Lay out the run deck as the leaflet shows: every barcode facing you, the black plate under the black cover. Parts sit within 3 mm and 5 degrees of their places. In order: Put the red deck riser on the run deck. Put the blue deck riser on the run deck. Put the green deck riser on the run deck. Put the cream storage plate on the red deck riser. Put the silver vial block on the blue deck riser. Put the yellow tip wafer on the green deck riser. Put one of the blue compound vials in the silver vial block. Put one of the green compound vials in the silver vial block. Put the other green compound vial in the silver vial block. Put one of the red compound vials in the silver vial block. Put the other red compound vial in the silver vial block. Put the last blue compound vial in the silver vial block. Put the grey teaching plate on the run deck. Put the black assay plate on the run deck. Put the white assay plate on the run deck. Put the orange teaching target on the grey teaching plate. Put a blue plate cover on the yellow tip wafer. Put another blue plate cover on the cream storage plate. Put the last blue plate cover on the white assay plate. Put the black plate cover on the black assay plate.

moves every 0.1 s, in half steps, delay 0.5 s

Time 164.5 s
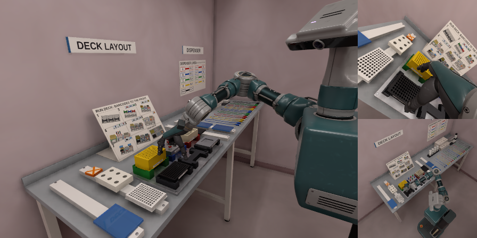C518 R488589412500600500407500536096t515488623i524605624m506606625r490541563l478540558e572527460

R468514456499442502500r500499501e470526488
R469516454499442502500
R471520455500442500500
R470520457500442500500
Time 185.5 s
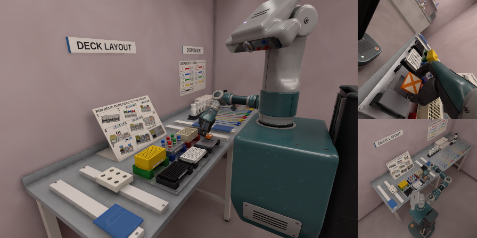C518 R533599487474597499449485415047t515513624i524575626m507575625r490542556l478542551e613553455

R499518496
R501514496
R501510498
R502506499
R504504501
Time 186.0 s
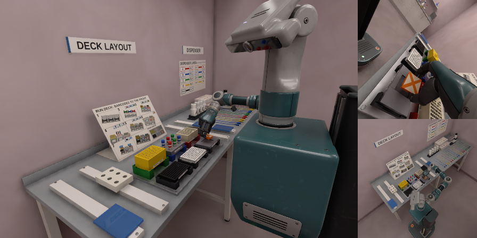C518 R533600487474597499449486415047t515513624i524575626m507575625r490543556l478542551e613553455

R503500503502502499500
R502500501505502495500
R501500496510500494500
R500502494512500493500
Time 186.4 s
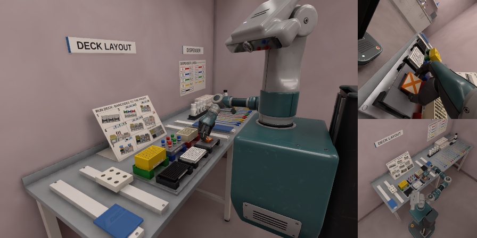C518 R533604487474597499449485415047t515513624i524575626m506575625r490543556l478542551e613553455

R500502492513502491500
R502502492509502490500
R504500493502500492500
R504500493498500493500
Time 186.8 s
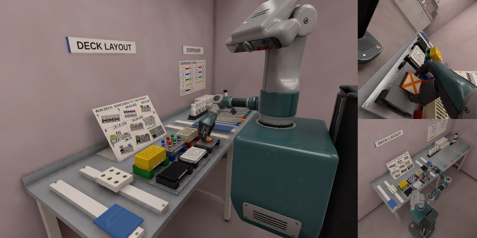C518 R533605488476597501448488415047t515513624i523575626m506575625r490543556l478542551e613553455

R502502494498500493500
R501502496497500495500
R501500496497500497500
hold
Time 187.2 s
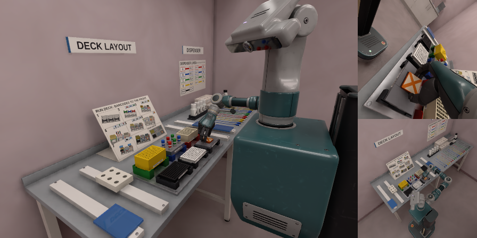C518 R534606487483598509447498415047t515513624i523576626m506575625r490543556l478542551e614553454

hold
R503500497t501509499i500496499m500495498
R505500497t501500500i500500501m500499500
Rt500499500i500501500m500501500
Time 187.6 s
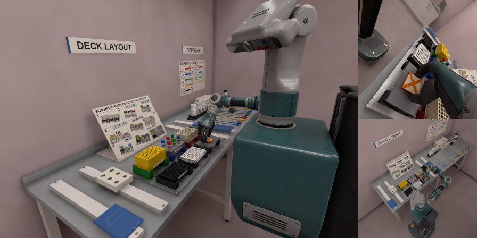C518 R534606487486599507447499415047t515513624i523575626m506575625r490543556l478542551e613553455

Rt500499500i500502500m500502500
Rt500498500i500502500m500502500
R501498496t501498500i500503500m500502500
R499488496t501493500i500511500m500509500r500498503l500499503
R499474498501500498500t500493500i501515499m500511500r500497504
R496462499498500491500t500496500i501509499r500498507l501498506
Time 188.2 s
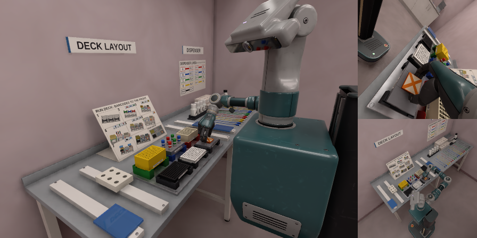C518 R534606487487599506447498415050t514511624i523577626m506577625r490543556l478542551e612553455

R494456498494500486500i500502500l501499503
R496460499490500483500r500500504
R498466499492500485500l500500502
R499478498496500491500r500500502
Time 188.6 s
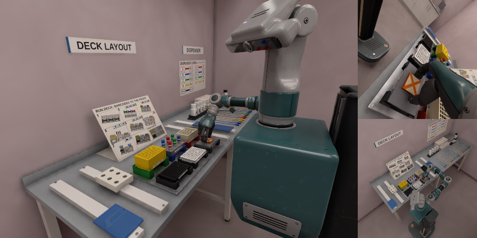C518 R535605486487599506447498415062t515507624i523585626m506583625r490542558l478541552e613553455

hold
Rr500500501l501500501
Rl501500501
hold
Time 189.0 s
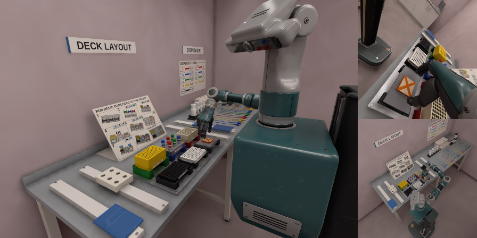C518 R534596487497600501447499415070t515504624i523590625m506589625r490540564l478540556e606553458

Rl500499501
hold
hold
R499500498
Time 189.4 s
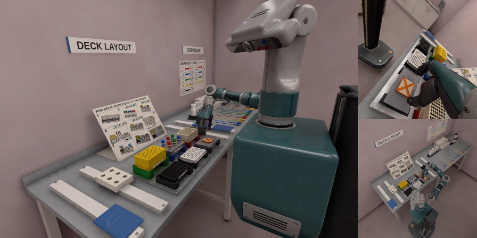C518 R534594487500600500447500415070t515504624i523590626m506589625r490540566l479540559e606553458

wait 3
R491498479t500499500m500501500
R478498461t500498500i500501500m500502500
R461500439
R447504421t500497500i500503500m500503500
R439504405t500498500
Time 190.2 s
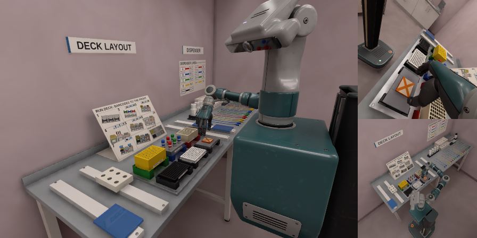C518 R534595487500600500447500415070t515504624i523590626m506589625r490540566l478539559e605553459

R433502395t500498500i500503500m500503500
R430502392t500498500
R428502391t500497500i500503500m500503500e465498515
R428502391e454498518
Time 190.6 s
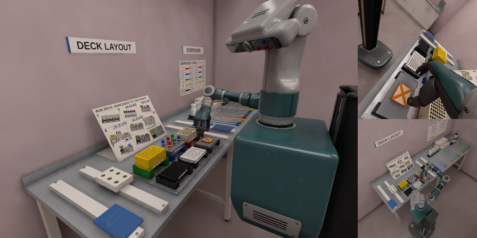C518 R529595480500600500447500415072t515503624i523590626m506590625r490540566l478539559e606553458

R426500391t500497500i500503500m500503500e443500520
R429502389e433502517
R429502387t500497500i500502500m500503500e423500516
R431502388e418500513
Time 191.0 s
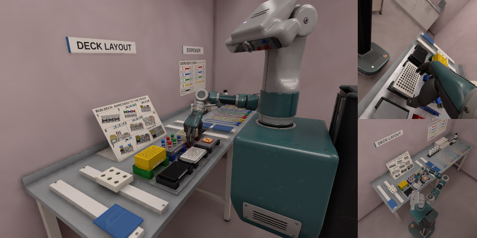C518 R513596455501600501447501415079t515500624i523594626m506594625r490540566l478539559e600553461

R431502388499502502500t500498500i500502500m500503500e409498508
R431504390i500502500e399498504
R428504391t500498500i500503500m500503500e389496495
R426504391t500498500e385498487
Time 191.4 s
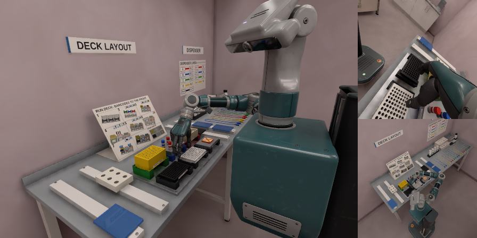C518 R498596431501600500447501415086t515496624i524598626m506597625r490540566l478539559e585553464

R426506391t500498500i500502500m500502500e380496476
R428506391t501498500m500502500e381494465
R430504394t501497499i500502499m500503500e389494459
R431506396e391498450
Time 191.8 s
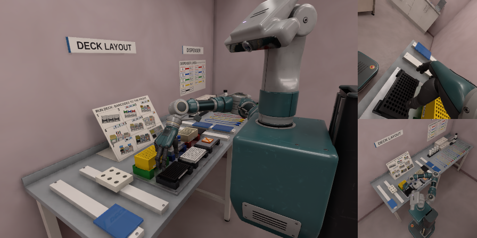C518 R483597408501600500447501415092t515494624i524600626m506600625r490540566l478539559e562552465

R433508403i500504499m500502500e401496444
R439510413t500499500
R446512425m500501500
R461512446499502502500m500501500
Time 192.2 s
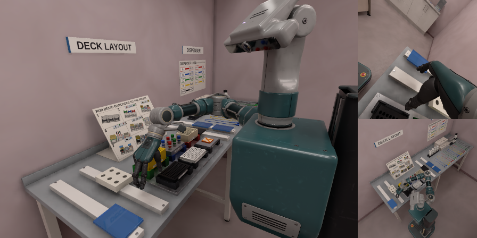C518 R467599384501600500447501415096t515490624i524602626m506603625r490540566l478539559e536551457

R478514467
R492508485
R498504493
hold
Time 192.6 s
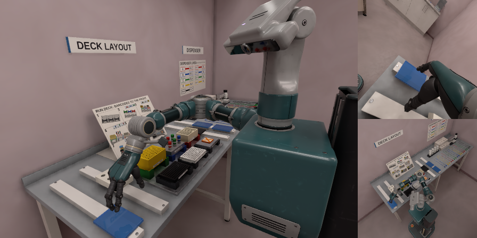C518 R453601364501600500447501415096t516489623i523604625m506605625r490540566l478539559e517551445

hold
hold
hold
R501522498
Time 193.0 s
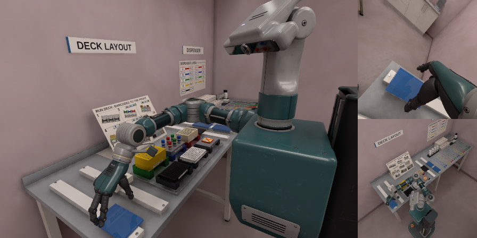C518 R449603358500600500446500416096t515488623i524604625m506606625r490540566l478539559e513552442

R501544498
R501550498
R503542497t500502501i500497501m500497500
R503526497t500507501i500492500m500492500
R501512498t500512501i500489500m500488500
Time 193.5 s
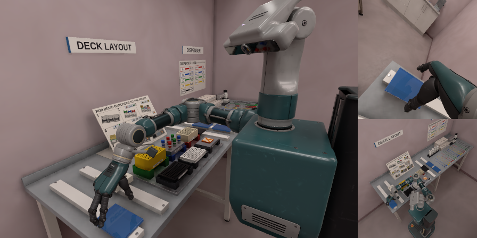C518 R449603358500600500446500416096t515488623i524604625m506606625r490540566l478539559e513552442

R501502498t500513501i500490499m500488500
Rt500504501i500501500m500495500
Rt500500501i500497501m500499500
Rt500507502i500492501m500495500r500500498l501501498
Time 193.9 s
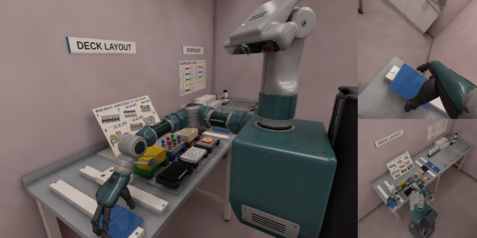C518 R449613358500600500446500416096t515489623i523602626m506604625r490540566l478539559e513557442

Rt500518503i500489501m500491500r500500497
Rt500522503m500490500r500500497l501500497
Ri499490500r500500497l501500497
R501498498r500500497
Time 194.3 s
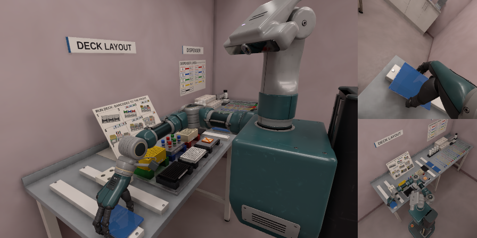C518 R449614358500600500446500416084t516496625i524596625m506595625r490540566l478539559e513558442

R501488498t501520502i499489500r500500497l500500498
R500476500i499489501m500490499r500500497l500500498
R501462498
R501454496r500501497l500501498e498472499
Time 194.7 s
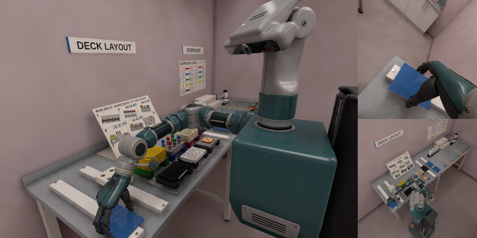C518 R449614358500600500446500416082t515496625i524593626m506594625r490540562l479539556e513558442

R499460496
R499472496
R501486496r500501499l500501499
hold
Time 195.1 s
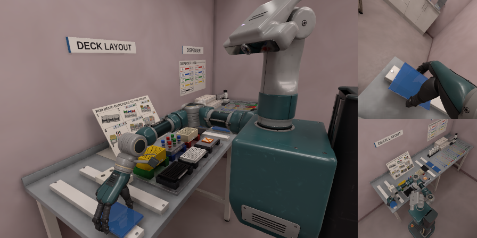C518 R449610358500600500446500416081t515497626i523593625m506594625r490540559l479539554e513557442

hold
R501500498t501519502r499501499
R500498500
R502482507500504500500
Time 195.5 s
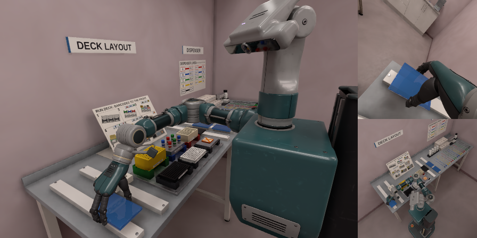C518 R449603358500600500446500416081t515497625i523593625m506593625r490541557l479540552e513552442

R506466516500510500500
R510458540500524500500
R514460564498540499500e553462539
R517464583498550499500
R518472592498556499500
R519478596498560501500
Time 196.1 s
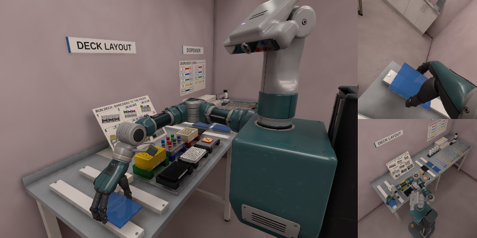C518 R449600359500600500444500417081t516497625i523593625m506593625r490542556l478541551e515550443

R521480599499560502500
R523482598500558500500
R526484596500558500500e568484523
R526488596500560500500e567488520
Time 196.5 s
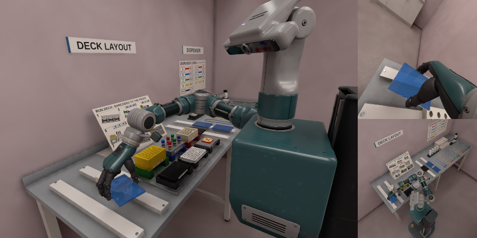C518 R452592375500600498421499438081t516497625i523593625m506593625r489542556l478541551e528543453

R526490596499560502500e562496517
R526494596499560502500e555500513
R524498596500558500500e549502511
R519504590500554500500t500518502r500501500l500501500e537508508
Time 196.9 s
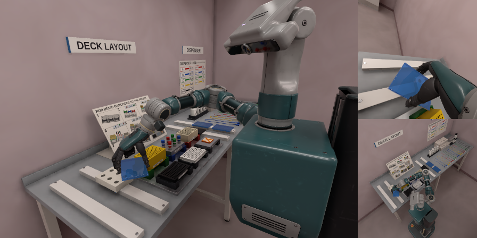C518 R456588397498600497402497479081t516497625i523593625m506593625r490542556l478541551e545540460

R515508581502548501500e528506505
R510514555502534501500
R507516529502520501500
R504512509
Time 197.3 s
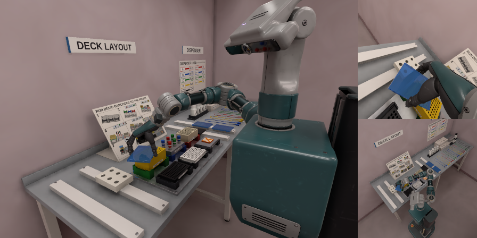C518 R461586416495600497402496518081t516497625i523593625m506593625r489542556l478541551e554539462

hold
hold
R499508496
R499518496
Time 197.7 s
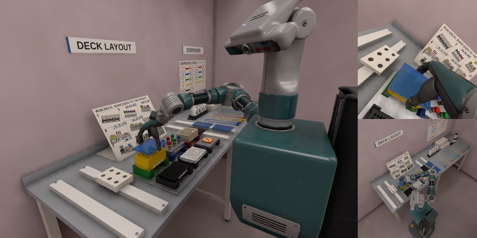C518 R464588434494600499415495552081t515497625i523593626m506593625r490543556l478542551e561541464

R499520496499500502500
R499514496
R501510498
R499508498
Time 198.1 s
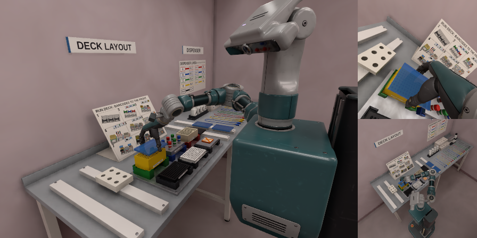C518 R465590435494600500416495554081t515497625i523593626m506593625r490543556l478542551e561541464

R499504496
R498500493
R498498493
R498500493502500499500
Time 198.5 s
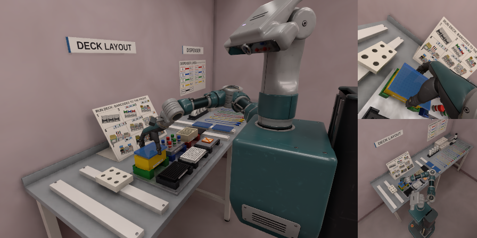C518 R464594435493600499416495554081t515497625i523593626m506593625r490543556l478542551e561543464

R497502495505500497500t499517502i500488501m499490500
R497502497505500495500
R496502499505500497500
R498502499502500499500
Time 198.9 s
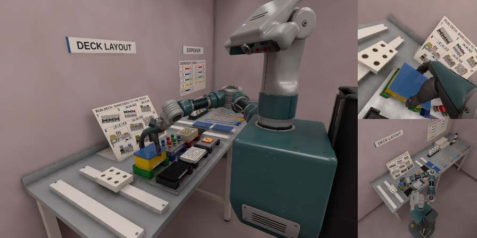C518 R464595434493600499416495554081t515497625i523593626m506593625r490543556l478542551e560544464

R498502499499500498500
R498504499497500495500
R501504498496500493500
R501506498496500493500
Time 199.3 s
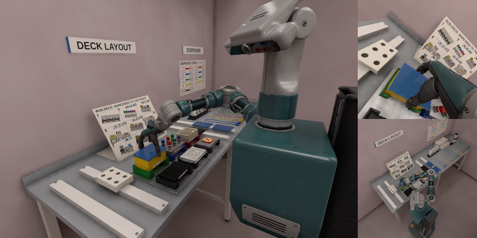C518 R463595434495600503416495554081t515496625i524592626m506593626r490543556l478542551e557543463

R501504498
R503502497t501518502i499490500m500491500
hold
hold
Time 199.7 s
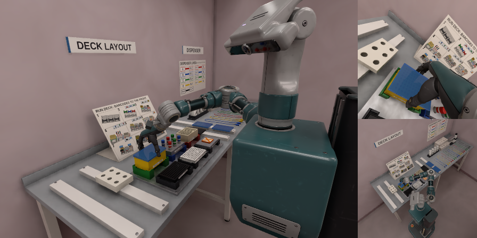C518 R463596434498600501416498554081t515496625i524592626m506593626r490543556l478542551e556543463

hold
Rt501509502i500495501m500495500
R501498496t500499500i500500501m500499500
Ri500501500m500501500
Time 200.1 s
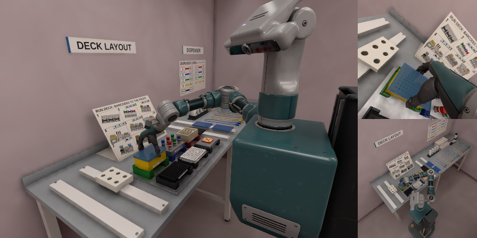C518 R463597434500600500416500554081t515496625i523592625m506593626r490543556l478542551e556543463

Rt500499500i500501500m500502500
R501500498t500499500i500502500m500502500
R501498498t500499500i500503500m500503500
R501486498t500496499i500507500m500511500r500499502l501498502
R501474498i500507500r500498506l500499503e504484499
R501464496t500496499i500507499r500499505l501498505
R501460496l500499503
R499462498r500500502
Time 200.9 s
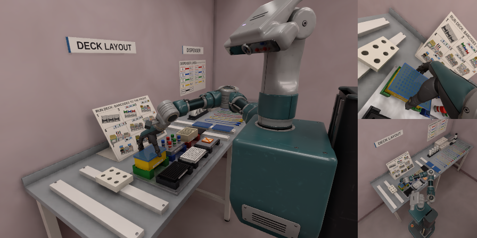C518 R463597434501600500416501554088t515493625i524596626m506596626r490543556l478542551e556543463

R499468498r500500502l500500502
R501482498r500500502
R501494498r500500502
Rr500500502l501500501
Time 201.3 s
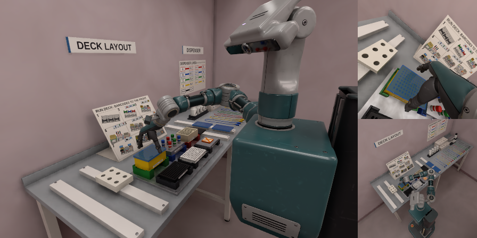C518 R463590434501600500416501554096t515489623i524605625m506606626r490541562l478540556e556540463

Rl501500501
Rr500499501 B500499500
Rl500499501 B501495500
B502486500
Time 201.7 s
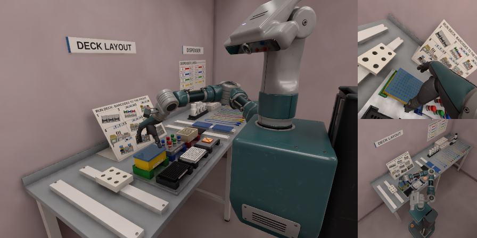C518 R463586434501600500416501554096t515488623i524606624m506606626r490541564l478540558e556538463

B505476500
B507466500
B508459499
B509454499
B509452499
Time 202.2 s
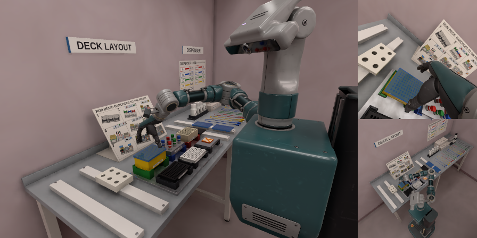C518 R463586435501600500416501554096t515488623i524606624m506606626r490540566l478539559e558538465

B510452499
B509453500
B509457500
B507462500
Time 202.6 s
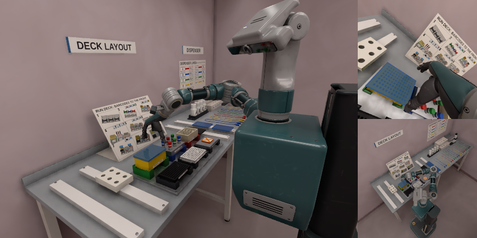C518 R468586448501600500416501554096t515488623i524606624m506606626r490540566l478539559e562538476

B506469499
B504478499
B502488500
hold
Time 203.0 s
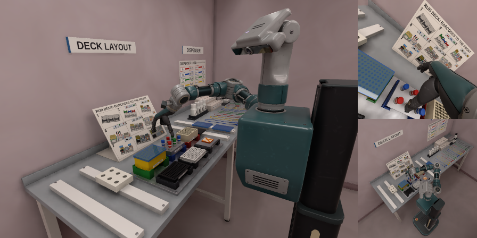C518 R477586468501600500416501554096t515488623i524606624m506606626r490540566l478539559e570538496

hold
hold
hold
hold
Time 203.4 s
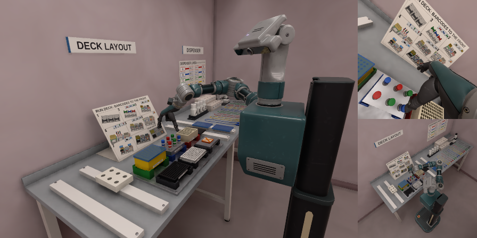C518 R482586482501600500416501554096t515488623i524606624m506606626r490540566l478539559e575538510

hold
hold
hold
R511502513500508500500
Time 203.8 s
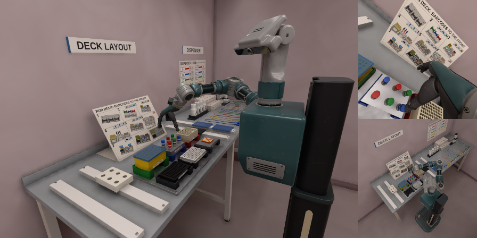C518 R482586481501600500416501554096t515488623i524606624m506606626r490540566l478539559e575538510

R525504532500518500500
R540506552500528500500
R548508569500536500500
R557512588500546500500e555508505
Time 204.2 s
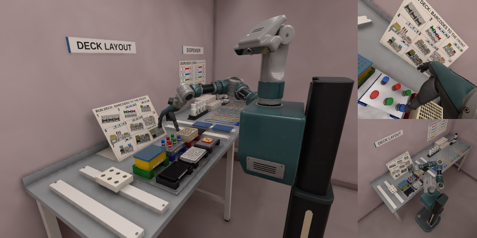C518 R482586482501600500416501554096t515488623i524606624m506606626r490540566l478539559e576538510

R564512600502552501500
R568510601502554501500
R570512600501554498500
R570512600501552498500
